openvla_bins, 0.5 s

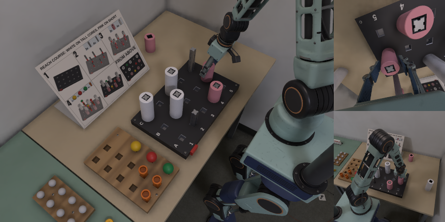R 180 -185 1142, -20 42 89, -63 64 -44, 62. Camera 929, 0 -57 -82

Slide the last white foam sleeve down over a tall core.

128 112 105 128 128 128 115
